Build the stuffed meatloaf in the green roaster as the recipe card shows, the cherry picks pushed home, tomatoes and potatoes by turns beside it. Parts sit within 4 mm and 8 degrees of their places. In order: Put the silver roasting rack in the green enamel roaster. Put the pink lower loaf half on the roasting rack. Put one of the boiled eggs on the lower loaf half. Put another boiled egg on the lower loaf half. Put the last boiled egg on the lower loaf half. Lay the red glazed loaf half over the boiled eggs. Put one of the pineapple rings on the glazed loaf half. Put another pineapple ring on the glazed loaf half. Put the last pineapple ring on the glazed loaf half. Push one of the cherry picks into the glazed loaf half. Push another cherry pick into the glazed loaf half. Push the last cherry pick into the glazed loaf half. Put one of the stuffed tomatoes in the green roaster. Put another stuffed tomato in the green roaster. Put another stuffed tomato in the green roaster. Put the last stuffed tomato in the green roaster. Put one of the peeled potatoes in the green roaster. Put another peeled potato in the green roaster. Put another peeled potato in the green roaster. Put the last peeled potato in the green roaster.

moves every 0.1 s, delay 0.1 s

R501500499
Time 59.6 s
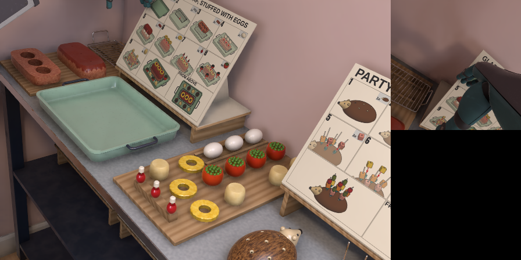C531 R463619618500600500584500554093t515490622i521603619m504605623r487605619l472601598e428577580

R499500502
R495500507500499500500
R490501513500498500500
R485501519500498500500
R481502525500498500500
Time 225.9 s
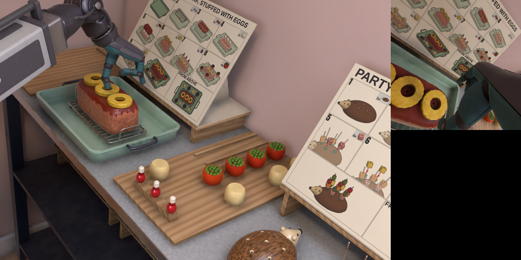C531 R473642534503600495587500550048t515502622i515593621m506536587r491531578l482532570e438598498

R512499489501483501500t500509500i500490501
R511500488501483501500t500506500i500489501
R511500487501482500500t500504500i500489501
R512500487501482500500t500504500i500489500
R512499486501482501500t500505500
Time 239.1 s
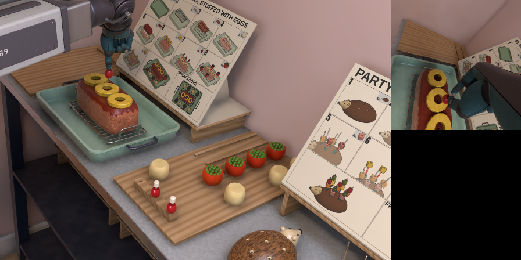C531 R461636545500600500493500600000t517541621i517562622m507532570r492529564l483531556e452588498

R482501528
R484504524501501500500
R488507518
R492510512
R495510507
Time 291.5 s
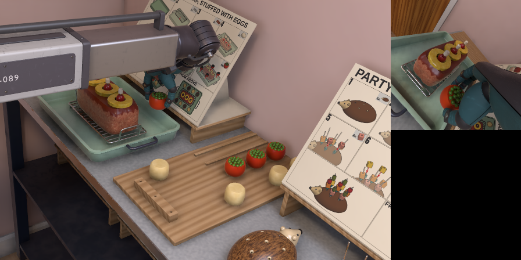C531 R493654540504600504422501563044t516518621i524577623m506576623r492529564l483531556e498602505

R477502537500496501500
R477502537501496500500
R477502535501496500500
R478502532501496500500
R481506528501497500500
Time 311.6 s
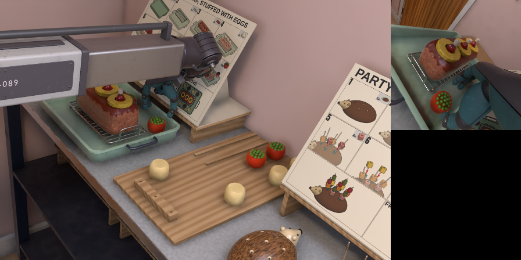C531 R495662541502600505413500550058t515511622i524584623m507583622r492532578l482532570e501610512

hold
hold
R501500499
hold
hold
R501500499
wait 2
R504496494500503500500t500498500i500502500m500503500
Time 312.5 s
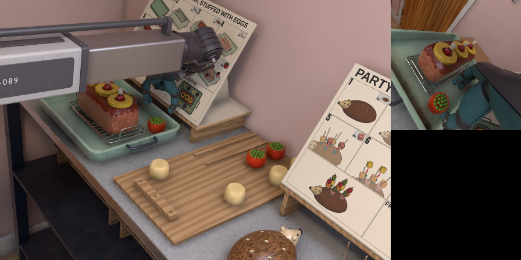C531 R495660541502600505413500550058t515511622i524584623m507583622r492532578l482532570e501608512

R506492489500507500500
R508488484500511500500t500498500
R509485480500513500500
R513485476500516500500
R517486475500518500500
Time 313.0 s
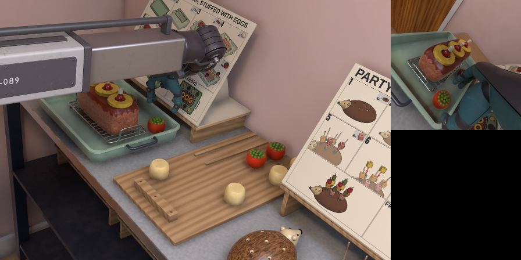C531 R498655535503600504422500562063t515509622i524586623m507586622r492532578l482532570e501604503

R517490477500518500500
R515493481500518500500
R514496484500518500500
R513497485500518500500
R513498484500519499500
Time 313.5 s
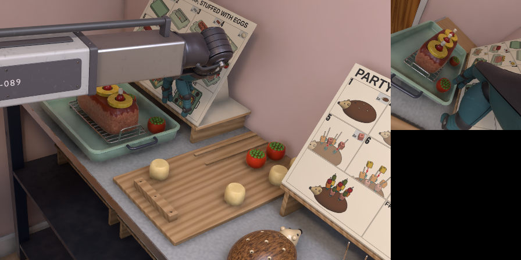C531 R506650525504600503444499583063t515509622i524586623m507586622r492532578l482532570e502599488

R513499483500519499500
R514500483500518500500
R514500483500518500500
R514499484499518500500
R514499485499519500500
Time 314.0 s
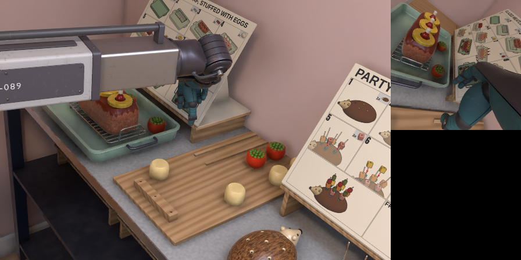C531 R514650516505600502478499598063t515509622i524586623m507586622r492532578l482532570e500599477

R514500486500519499500
R515500486500518499500
R515499487500518500500
R514499488500518500500
R514499488500518499500
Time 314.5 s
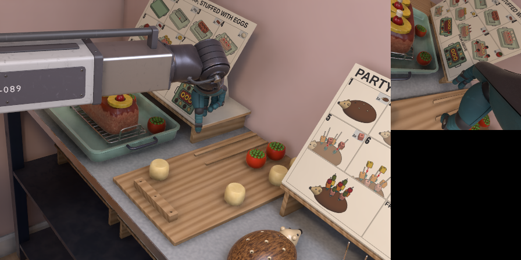C531 R521649509505600500509500600063t515509622i524586623m507586622r492532578l482532570e497599470

R514499489500519499500
R514500490500519500500
R514500491499518500500
R514500492499518500500
R514500493500519499500
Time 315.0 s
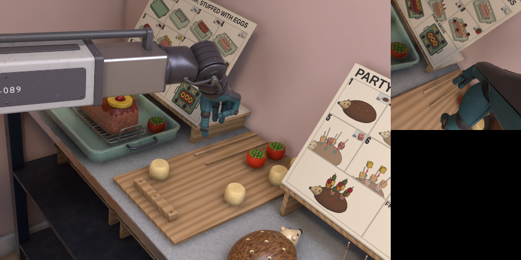C531 R529649503504600498546500589063t515509622i524586623m507586622r492532578l482532570e495598467

R515501494500519499500
R515501494500518500500
R515501495499518500500
R515501496499518499500
R514501498500518499500
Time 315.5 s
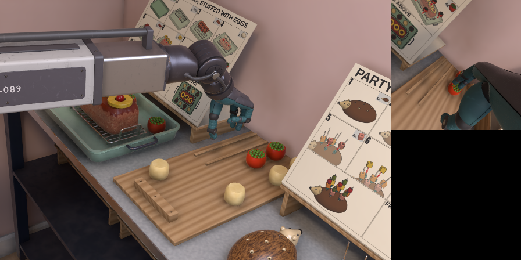C531 R537649500503600497573500568063t515509622i524586623m507586622r492532578l482532570e495598469

R514501499500519500500
R514501499499519500500
R513501499499518500500
R512502499500518500500
R512502499500519499500
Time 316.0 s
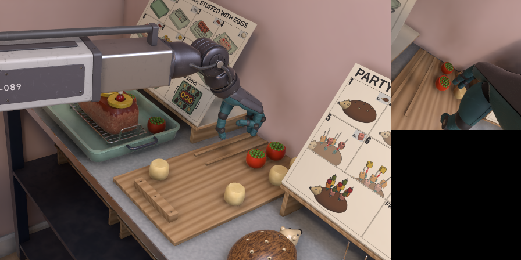C531 R544650499501600495592500539063t515509622i524586623m507586622r492532578l482532570e497599475

R512502500499519499500
R513502501499518500500
R514503503500518500500
R515503505500519500500
R514503507500518500500
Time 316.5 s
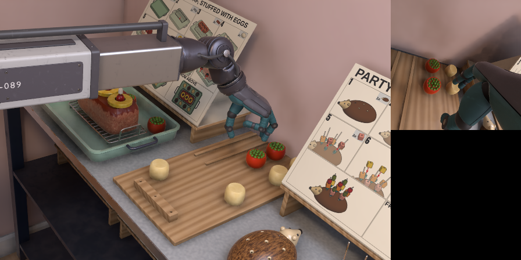C531 R550651500500600495600500506063t515509622i524586623m507586622r492532578l482532570e502600484

R513503508499518500500
R511504509499517500500
R509505509500516500500
R508505507500515500500
R507505506500514500500
